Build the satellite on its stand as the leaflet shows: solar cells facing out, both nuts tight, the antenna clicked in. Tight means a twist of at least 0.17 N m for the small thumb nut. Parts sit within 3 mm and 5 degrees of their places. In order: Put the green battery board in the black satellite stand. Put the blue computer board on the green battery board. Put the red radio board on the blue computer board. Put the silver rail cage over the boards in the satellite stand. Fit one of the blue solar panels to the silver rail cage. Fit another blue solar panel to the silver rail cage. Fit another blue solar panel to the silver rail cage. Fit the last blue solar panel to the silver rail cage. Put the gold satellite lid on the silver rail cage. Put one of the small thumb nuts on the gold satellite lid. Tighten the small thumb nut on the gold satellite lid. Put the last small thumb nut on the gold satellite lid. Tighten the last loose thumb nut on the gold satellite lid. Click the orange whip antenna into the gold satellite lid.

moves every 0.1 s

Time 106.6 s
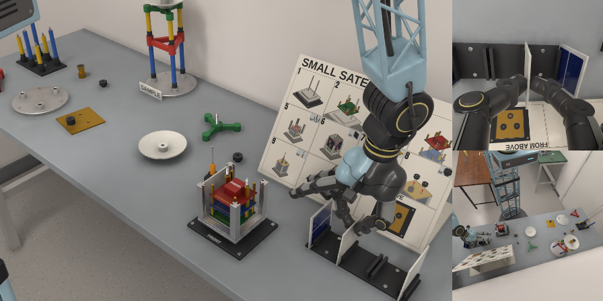C536 R562671424493600506425490565000t500489676i530623658m500510678r470622659e522498398

Rt500518490i500492506m500472484r500491507
Rt500518491i500492506m500472485r500491507
Ri500492506r500493505
Ri500492505r500497502
Ri500492505
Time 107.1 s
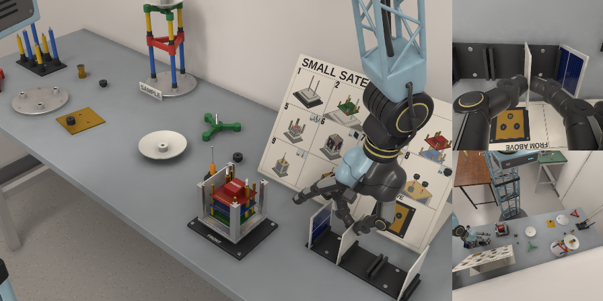C536 R562671424493600506425490565000t500490675i530612667m500510677r470607671e522498398

Ri500492505r500501499
R499499500i500492505
R500497500i500492505
R500491500i500491504
R500486500
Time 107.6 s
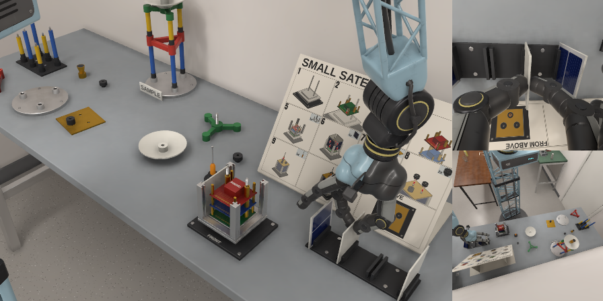C536 R562670424493600506425490565000t500490675i530600674m500510677r470603673e522497398

R500482500i500495502
R499482500
R499488500
hold
hold
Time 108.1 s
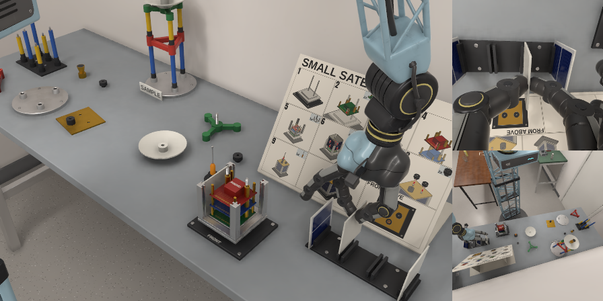C536 R562663424493600506425490565000t500490675i530595676m500510677r470603673e520491398

hold
R499485501500501500500e496486502
R496469502500503500500e492471504
R488456508499510500500
R478454513499518500500
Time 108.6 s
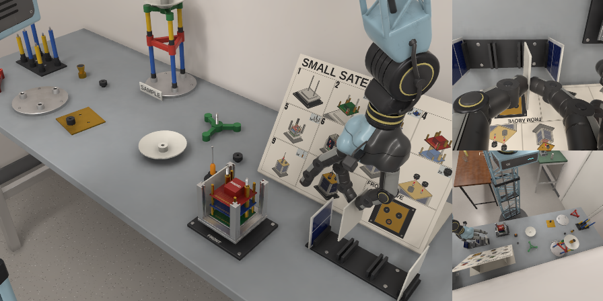C536 R560653425493600506429491570000t500490675i530595676m500510677r470603673e517480400

R469463518498527500500
R463476521498533500500
R460485524498535500500
R460487524499535500500
R460487524499534501500
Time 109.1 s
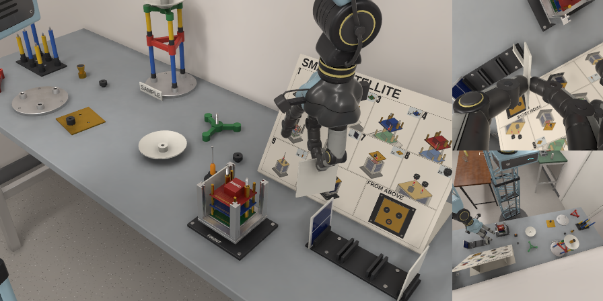C536 R542640436498600506478493597000t500490675i530595676m500510677r470603673e508461417

R460487523499534501500
R460488524499534500500
R460489524500534500500
R460489525500534500500
R462492523501533500500
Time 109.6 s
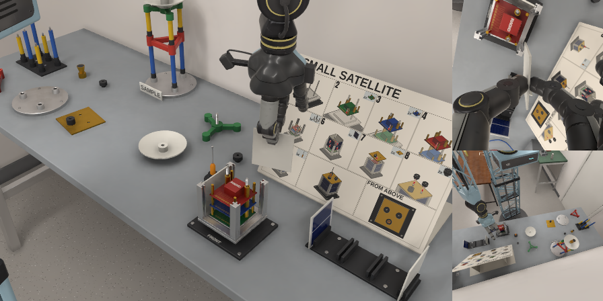C536 R521633448503600506540494591000t500490675i530595676m500510677r470603673e497451434

R469507519501526500500
R479521512501518500500
R490522506500509501500
R498513502
hold
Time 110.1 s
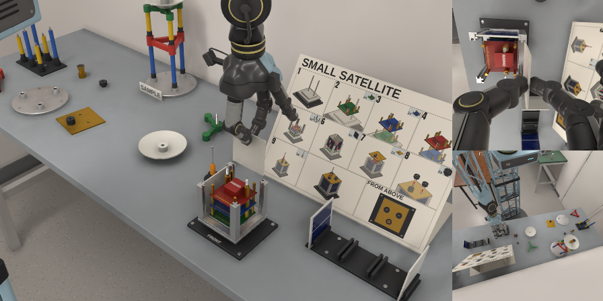C536 R511640454504600505565493576000t500490675i530595676m500510677r470603673e498456439

hold
hold
R500500500500500499500
R500500500
hold
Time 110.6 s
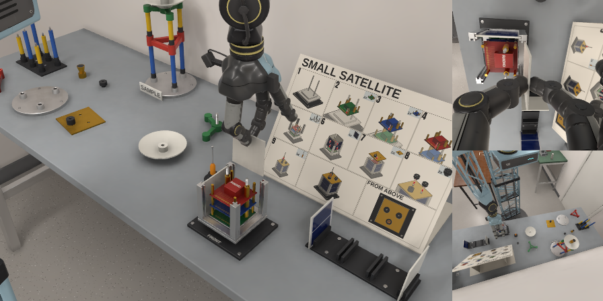C536 R511640454505600505565493576000t500490675i530595676m500510677r470603673e499456439

R500500500
R498503500499501497500
R496505500499501495500
R496506500499500496500e504506500
R498505499
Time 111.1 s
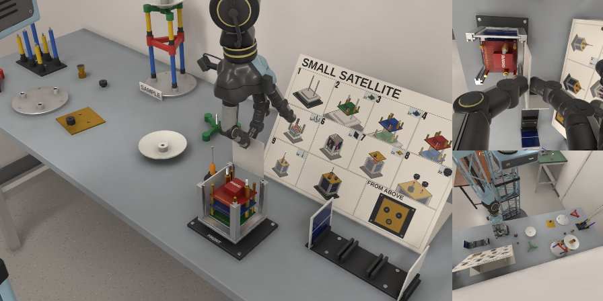C536 R510642454510599504565490576000t500490675i530595676m500510677r470603673e499458440

R499504500
R499502501
R500502500501500501500
R501503498502500502500
R502503498502500502500
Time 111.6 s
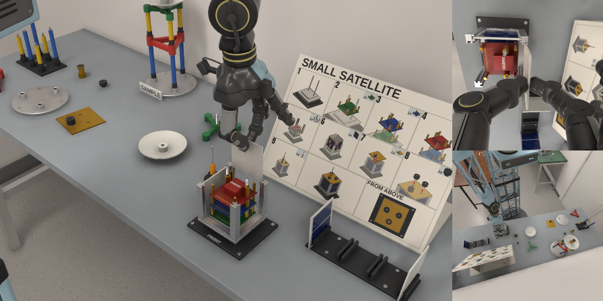C536 R510644453509600505565491576000t500490675i530595676m500510677r470603673e501460438

hold
hold
hold
hold
hold
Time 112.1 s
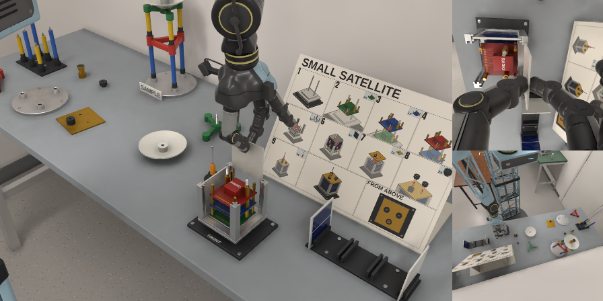C536 R511644453508600506565490576000t500490675i530595676m500510677r470603673e502460436

R501510498501500502500
R502521497501500503500
R502528497
R501528499
R499527500
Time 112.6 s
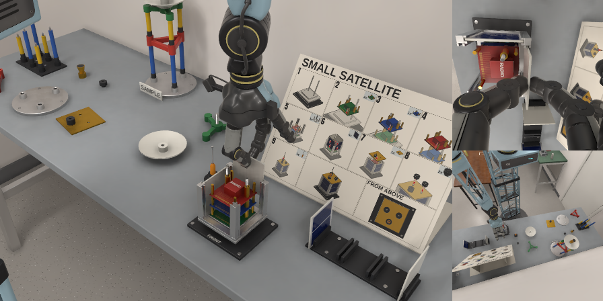C536 R511654453505600507565492576000t500490675i530595676m500510677r470603673e508470434

R500524500
R500518500
R500511500
hold
hold
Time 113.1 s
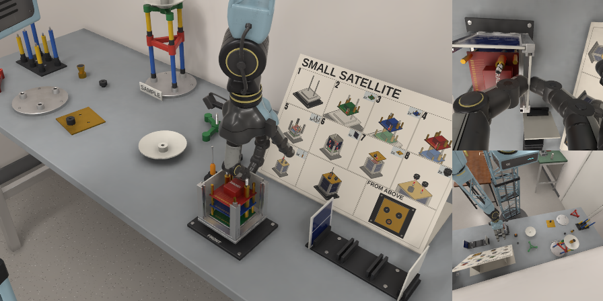C536 R511662453505600507565492575000t500490675i530595676m500510677r470603673e511479434

R499500500
hold
Rt500513494m500478489r500504498
Rt500504498m500492497r500501499
Rt500499500m500500501r500499500
Rm500501500r500499501
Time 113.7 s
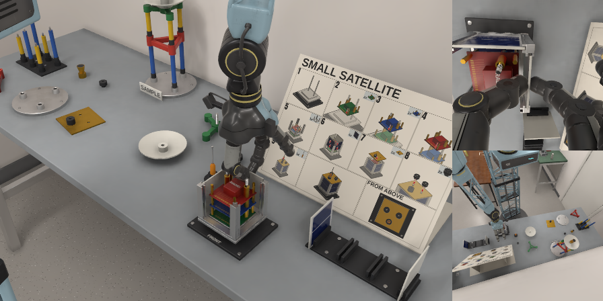C536 R511662453505600507565491575000t500489675i530595676m500511678r470604673e511479434

Rt500499500
Rt500498500m500500499
Rt500495500i500504498m500502499r500501499
Rt500493500m500502499r500502499
Rt500492501m500502499
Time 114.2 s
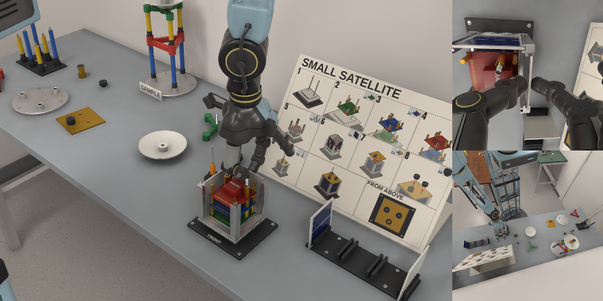C536 R511662453505600507565491575003t500488674i530597675m500514678r470605672e512479434

Rr500500501
Rt500492502m500499500r500501500
R499499499t500492502m500499500
R499496499t500491503r500501499
R499489499t500491503r500500501
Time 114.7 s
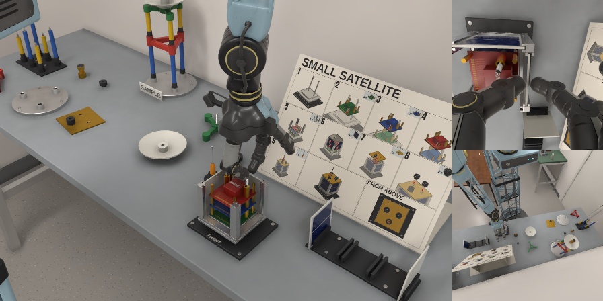C536 R511661453505600507565491575007t500484675i530598674m500514677r470606671e511478434

R500481499r500501500
R505469497500498500500t500497501i500504498r500502499
R510462493500494500500i500513493m500504501r500508495
R524470484499486500500i500516490r500515489
R537487476499479501500i500516490r500511492
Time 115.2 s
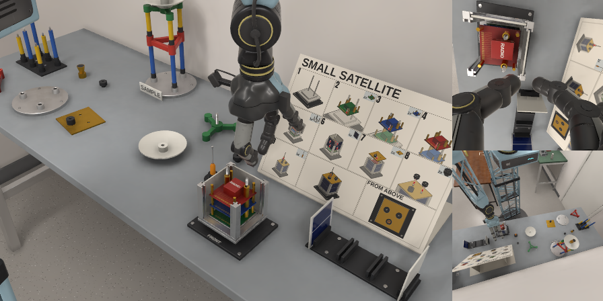C536 R518647448504600507554492584015t500479676i530611667m500517678r470613667e505463432

R545500472499474501500i500513491m500502500r500507495
R547505470499473501500i500509493r500505496
R546505470499473500500i500507494r500505495
R546505470499474500500r500506495e512515473
R547506471500474500500r500506495e512516471
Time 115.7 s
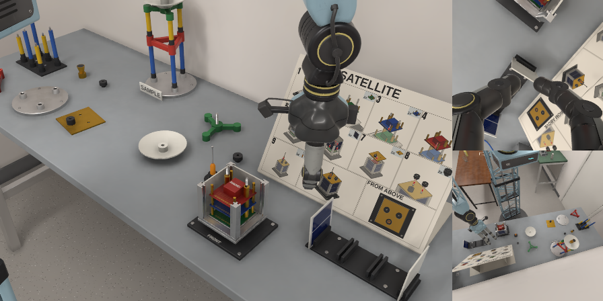C536 R542649433499600507508493599016t500479676i530623658m500518678r470622660e511468419

R547507471500474500500i500502499
R546506470501473500500
R545505470501473500500
R546505469501474499500r500501499
R546506471501474499500
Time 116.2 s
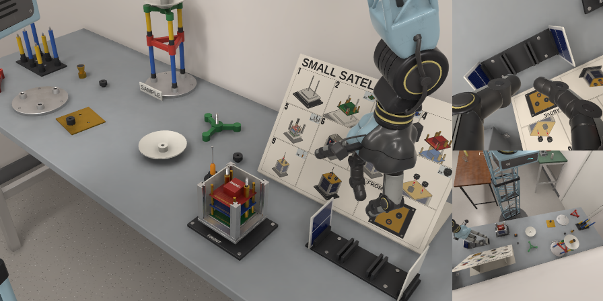C536 R566652418496600507460492591016t500479676i530625657m500518678r470624658e517479400

R545506471501474500500
R544507472501474500500
R540515474502477499500r500502498
R534523479502480499500
R521527487501488499500
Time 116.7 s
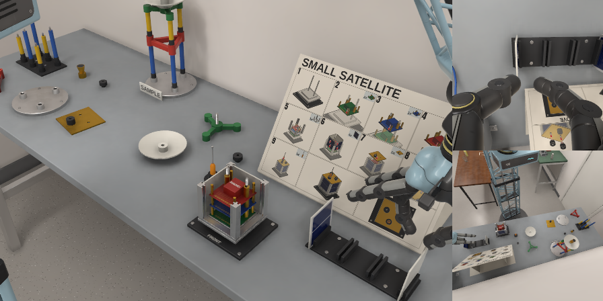C536 R587660405492599507426489566016t500479676i530625657m500518678r470623659e521499383

R509524495500495499500
R501515500
hold
hold
hold
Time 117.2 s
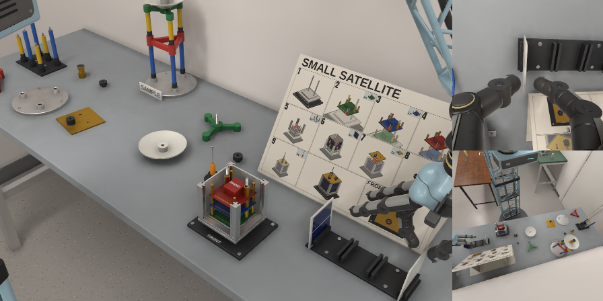C536 R588665404492600507425490565016t500479676i530625657m500518678r470623659e522507383

hold
hold
hold
R501509500t500502499m500499500r500502498
R501517501t500505498i500498501m500495498r500500499
R500518501t500503499i500500499m500499500r500502498
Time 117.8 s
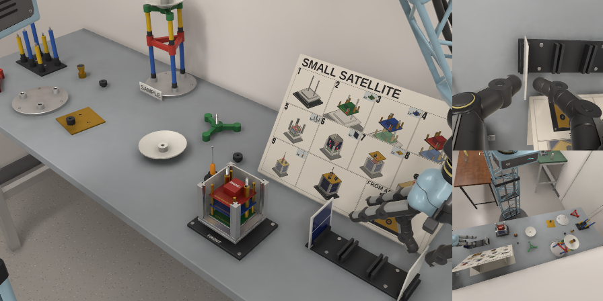C536 R588669405492599507425490565012t500481675i530623658m500516677r470621660e522510383

R501512501i500500499m500498499
R500505500t500504499i500497502m500495499r500502498
R500502500t500506498i500495504m500490497r500497503
Ri500494505m500492497r500493506
Rt500499501i500503498m500503502r500505495
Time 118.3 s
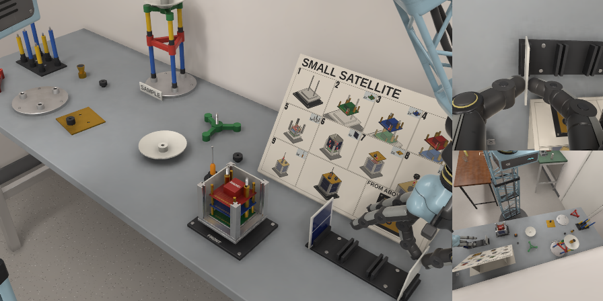C536 R589672405492600507425490565000t500485674i530619661m500509675r470616664e523513384

Rt500499501m500501501
Rt500506498i500500501m500490496r500504496
Rt500514494i500494505m500478489r500493506
Rt500516493m500476488r500492506
Rt500515493i500492506r500492506
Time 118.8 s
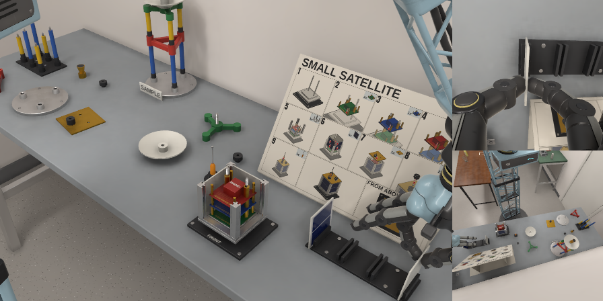C536 R588672405493600507425490565000t500487674i530617663m500507675r470616665e523513384

Ri500492506r500492506
Rt500515493i500492505r500496503
Ri500492505
Ri500492505
Ri500492505r500499500
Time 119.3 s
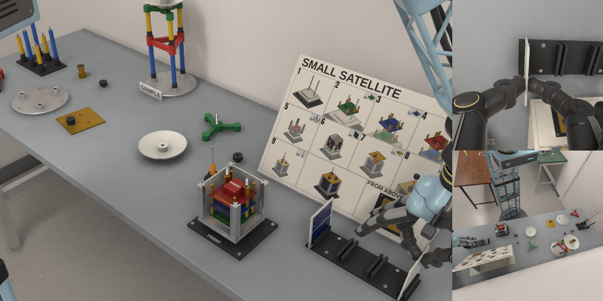C536 R588672405493600507425490565000t500487674i530606671m500507675r470609670e523513384

R500498500i500492505r500499500
R500496500i500492504
R500491500r500496502
R499486500r500494504
R500482500i500497501r500493504
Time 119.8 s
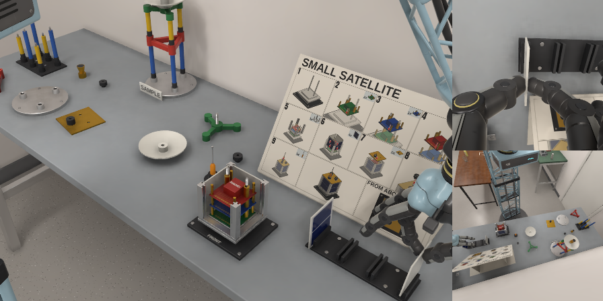C536 R588668405493600507425490565000t500487674i530597675m500507675r470603673e522510383

R500482500
R500488500r500499500
Rr500499500
Rr500498501
hold
Rr500496501
